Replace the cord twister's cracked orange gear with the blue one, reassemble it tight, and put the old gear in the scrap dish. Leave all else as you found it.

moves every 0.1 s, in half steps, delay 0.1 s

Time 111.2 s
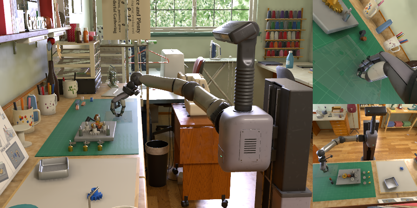C513 R451617689500600500400500494010t512527605i520550605m504550606r491537547e540583661

Rt500490500i500511500m500511500r500499504
Rm501508500r500499504
Rr500499505
Rr500499504
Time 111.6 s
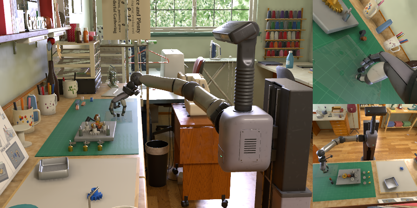C513 R451617689500600500400500494029t512518605i520560605m504561606r491535550e540583661

Rr500499504
hold
hold
hold
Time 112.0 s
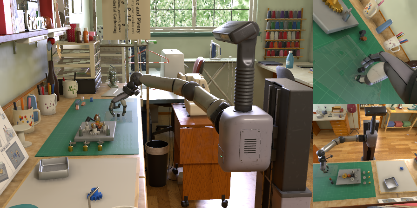C513 R451617689500600500400500494032t512517605i520562605m505562606r492534555e540583661

R501484498
R502458497
R499426490
R497400476
R487400451
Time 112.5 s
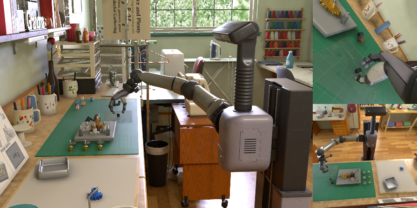C513 R451612689500600500400500494032t512517605i520562605m505562606r492534555e540581661

R478420418
R471450389
R468474372
R466490364e497486493
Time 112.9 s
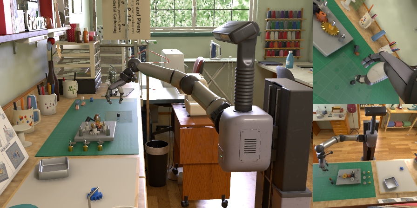C513 R448598678500600500400500494032t512517605i520562605m505562606r492534555e538574658

R464496363e489486488
R466500361e481482482
R464500363e473476475
R464500363e468472469
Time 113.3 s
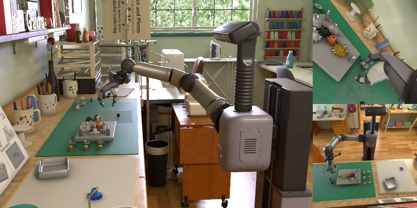C513 R442597656500600501400500494032t512517605i520562605m505562606r492534555e537571656

R464500363e464470461
R469504378e464474461
R477512402e471482468
R486514435e480492479
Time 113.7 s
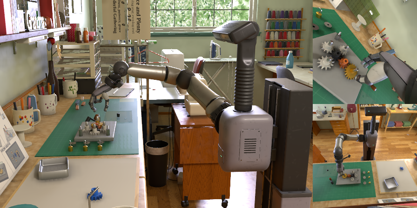C513 R436598634500600501400500494032t512517605i520562605m505562606r492534555e531566650

hold
R498502484
R501498496
hold
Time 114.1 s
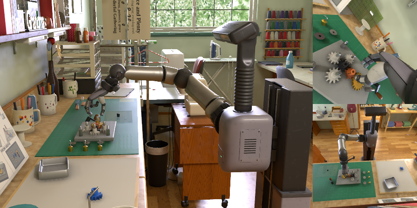C513 R434600626500600501400500494032t512517605i520562605m505562606r492534555e529565647

R501498498
R501504498
R501526498
R501550498
R501564498
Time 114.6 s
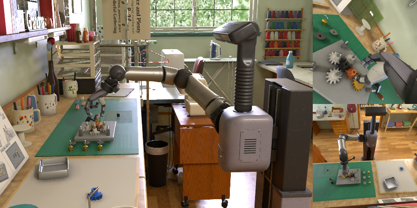C513 R434602626500600500400500494032t512517605i520562605m505562606r492534555e529565647

R501560498
R501542498
hold
hold
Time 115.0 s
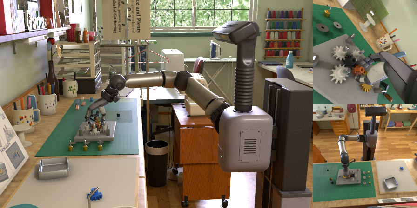C513 R434611626500600500400500494032t512517605i520562605m505562606r492534555e529568649

hold
hold
Rt500505500i499495500m500495500
Rt500506500i499494500m500494500
Rm500494500
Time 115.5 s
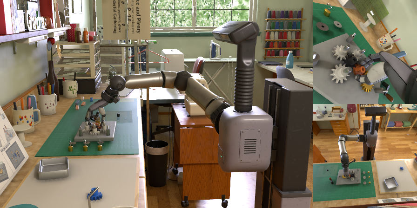C513 R434611626500600500400500494028t512519605i520559606m505560606r492534555e529568649

Rt500505500i500494500m500499499
Rt500504500i500495500
Rt500504500i500494500
Rt500505500i500494500
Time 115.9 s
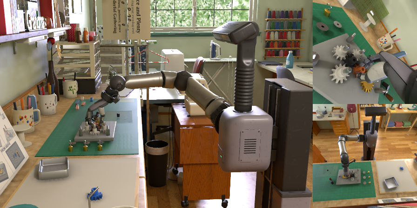C513 R434612626500600500400500494018t512525605i520553606m505558605r492534555e529568649

Rt500505500i500494500
Rt501504499i500498499m500498500
Rt501509497i499496498m500496499r500500498
Rt502514495i498493497m500493498
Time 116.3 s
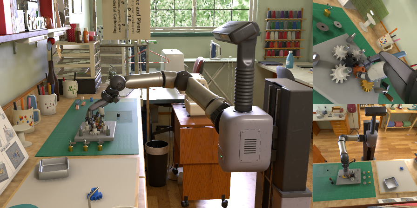C513 R434611626500600500400500494015t512526605i520550606m505558605r492534555e529568649

Rt502515495i498492497r500500498
R501494498i499491497r500500498
R501478498t502514495m500498499r500500498
R501458498t502516494i498489496m500496499r500500498
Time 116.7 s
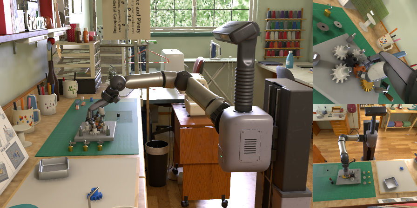C513 R434611626500600500400500494010t512528604i520550606m505553604r492534553e529568649

R501436496r500500498
R508426488t503515495r500500498
R530432460e512478496
R554448428t504509497i499491497m500498499r500501498e524476504
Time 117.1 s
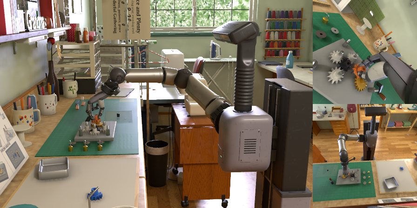C513 R434602625500600500400500494009t511530604i520550606m505553604r492534550e529566648

R574468400r500501498e532476507
R583482387t504510497m500497499e533474505
R586496382t503513496i497490497r500501498
R586506382t504514495i497489496m500496498
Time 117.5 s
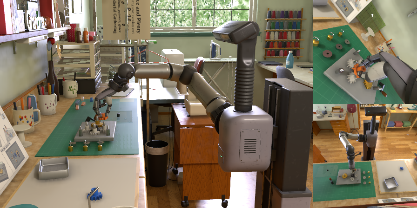C513 R446596610499600501400499494009t512529604i521550606m505552604r492535548e534561648

R580532392t504515495
R571560405
R551584435e492504497
R528592461
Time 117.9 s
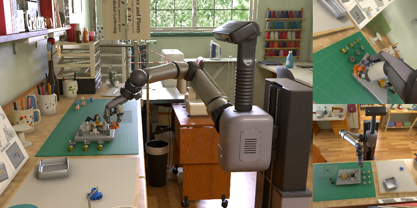C513 R459602592499600501400499494009t512529604i520550606m505552603r492536547e536557647

R513582485
R504562493t503509497i498491497m500498500
R502534497
hold
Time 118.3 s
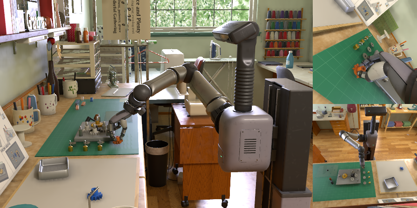C513 R461615589500600500400500494009t512529604i520550606m505552604r492536547e534559647

R501504498
hold
hold
hold
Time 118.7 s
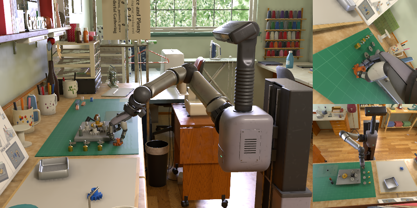C513 R461616589500600500400500494010t512529604i520550606m505552604r492536547e534560647

hold
Rt502505499i499495499m500499500
Rt500501500i500499500m500500501
Rt500499500i500502500m500502500
Rt500498500i500503500m500503500
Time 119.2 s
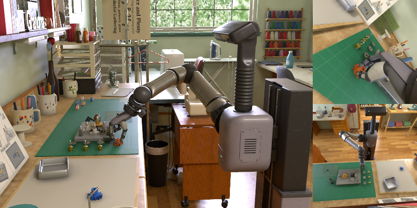C513 R461616589500600500400500494011t512527604i521550606m505552604r492536547e534560647

Rt500497500i500504500m500505500
Rt500492500i500511500m500508501r500499502
Rt501492500i500513499r500499504
Ri499513499r500499504
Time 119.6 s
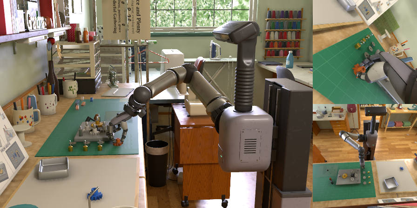C513 R461616589500600500400500494019t512524605i521554606m505557605r492536547e534560647

Rr500499505
Rt500498500i499500500r500499504
Ri500496500r500499504
hold
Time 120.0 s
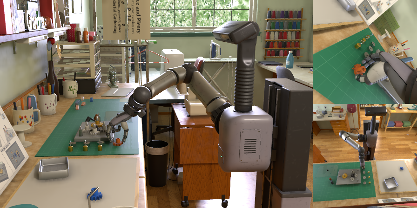C513 R461617589500600500400500494033t513518604i520566605m505561605r492534553e534560647

R501484498
R501460498
R490430493500504500500
R471410490500508500500
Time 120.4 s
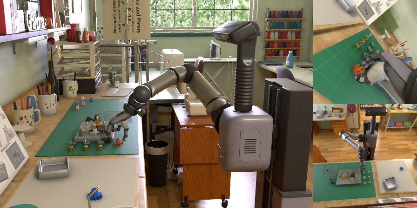C513 R461615589500600500400500494032t512517604i520562605m505561605r492534555e534559647

R452416485500510500500e479472459
R440440481500510500500e467480456
R448470484
R465490491500504500500
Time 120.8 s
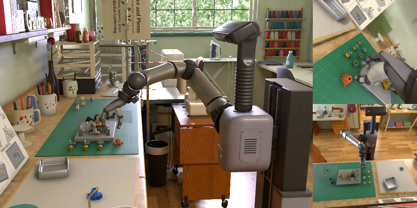C513 R455601588500600500400500498032t512517604i520562605m505561605r492534555e532554641

R486496496
hold
hold
hold
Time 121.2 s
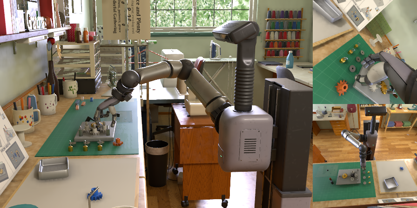C513 R450600587500600500400500500032t512517604i520562605m505561605r492534555e529554638

hold
B500505500
B500513500
B500523500
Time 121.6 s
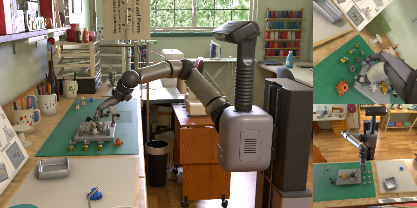C513 R450600586500600500400500500032t512517604i520562605m505561605r492534555e530554638

B500533500
B500542500
B500550500
B500556500
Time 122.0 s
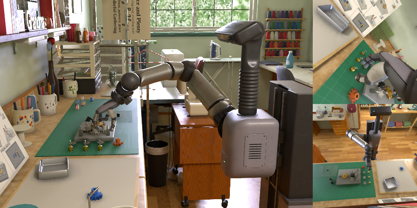C513 R451600571500600500400500500032t512517604i520562605m505561605r492534555e530554625

B500562500
B500566500
B500570500
B500572500
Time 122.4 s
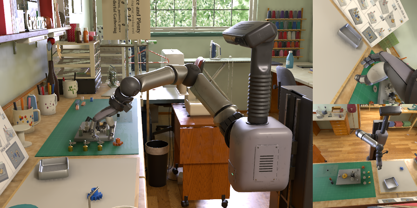C513 R453600545500600500400500500032t512517604i520562605m505561605r492534555e532554600

B500573500
B500571500
B500569500
B500565501
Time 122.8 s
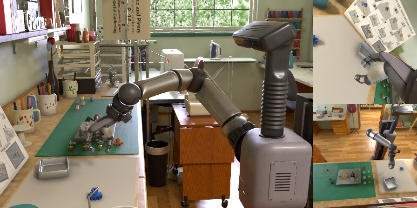C513 R455600515500600500400500500032t512517604i520562605m505561605r492534555e534554570

B500560501
B500554500
B500547500
B500539500
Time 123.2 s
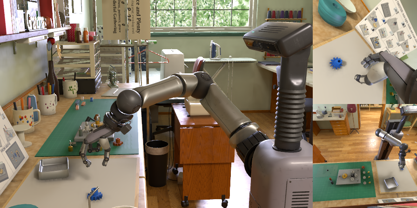C513 R457600490500600500400500500032t512517604i520562605m505561605r492534555e535554545

B500530500
B500521500
B500511500
hold
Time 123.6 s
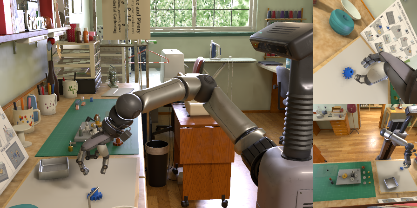C513 R457600478500600500400500500032t512517604i520562605m505561605r492534555e536554531

hold
hold
hold
hold
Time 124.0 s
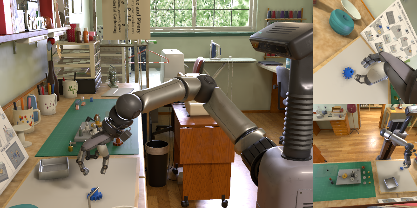C513 R457600479500600500400500500032t512517604i520562605m505561605r492534555e536554530

hold
hold
R499518497
R501536496
R501558496
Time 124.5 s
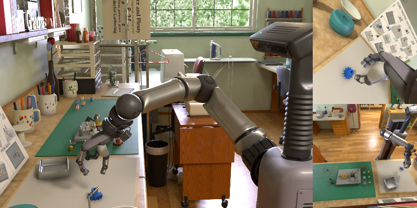C513 R457601479500600500400500500032t512517604i520562605m505561605r492534555e536554530

R499566497
R499562497
R499548497
R502530497
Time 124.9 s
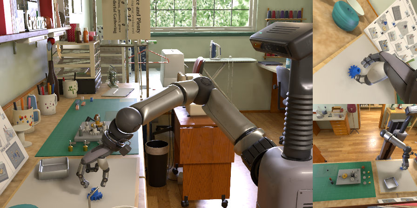C513 R457611479500600500400500500032t512517604i520562605m505561605r492534555e535556531

hold
hold
hold
hold
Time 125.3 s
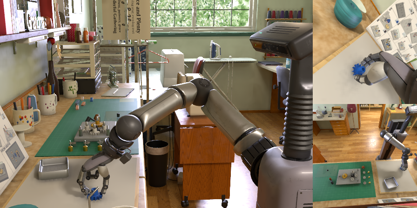C513 R457615478500600500400500500032t512517604i520562605m505561605r492534555e534556531

Rt500505500i500496500m500495500
hold
Rt500505500i500496500m500495500
Rt500504500i500496500m500495500
Rt500504500i500496500m500495500
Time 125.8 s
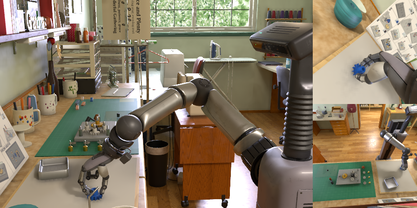C513 R457615478500600500400500500023t513521604i520558605m505557605r492534555e534556531

Rt500504500i500496500m500495500
Rt500504500i500496500m500495500
Rt500504500i500496500m500495500
Rt500505500i500496500m500495500
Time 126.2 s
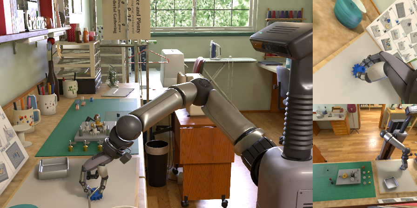C513 R457615478500600500400500500014t513526605i520554605m505551605r492534555e534556531

Rt500500499i500496501m500500499
Rt500505499i500499500m500497499
Rt501512496i499497498m500495497r500500498
Rt501517495i499495497m500492497
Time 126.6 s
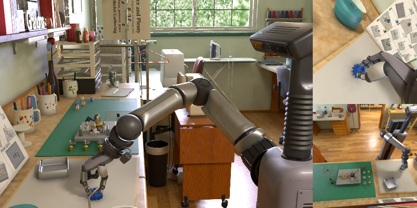C513 R457615478500600500400500500012t513526605i520551606m505550605r492534555e534556531

Rt501513496i499495498m500494497r500500497
hold
Rr500500498
R499488497r500500498
